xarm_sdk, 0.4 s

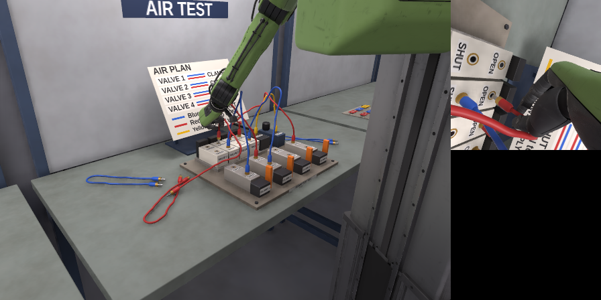R 122 -687 998, -50 -67 -55, 86 -34 -38, 0, tips 20 38 125, 22 58 127, 6 33 91, -11 42 110. Base. Camera 321 382 1361, -19 -90 -39, -98 21 0
arm.set_servo_cartesian([122.1, -687.3, 998.3, -145.4, 48.2, 95.9])
arm.set_gripper_position(0)
arm.move_thumb(20.5, 37.5, 124.9)
arm.move_index(21.6, 57.6, 126.7)
arm.move_middle(5.6, 33.2, 91.2)
arm.move_ring(-10.9, 41.7, 110.2)
base.move(0.0, 0.0, 0.0)

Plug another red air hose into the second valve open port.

arm.set_servo_cartesian([121.5, -685.9, 992.3, -145.4, 48.2, 95.5])
arm.move_thumb(19.8, 40.3, 124.2)
arm.move_index(21.4, 54.4, 125.8)
arm.move_middle(5.6, 33.2, 91.3)
arm.move_ring(-10.9, 41.1, 110.0)
